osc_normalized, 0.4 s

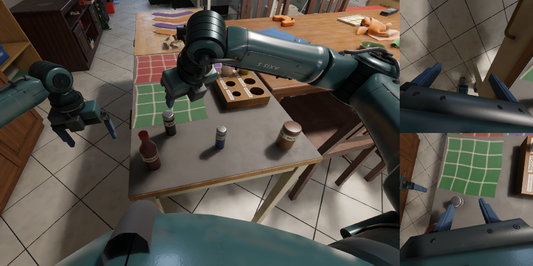R 491 -80 886, 48 15 -86, 30 -95 0, 57. L 543 195 755, 0 0 -100, 0 -100 0, 110. Base. Head -16 48. Camera 105 -21 1181, 64 -18 -74, -27 -96 0

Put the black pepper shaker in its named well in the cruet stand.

[-0.057, 0.169, -0.170, 0.010, -0.006, 0.046, -0.04, 0.000, 0.000, 0.000, 0.000, 0.000, 0.000, -1.00, 0.000, 0.000, 0.000, 0.000, 0.000]
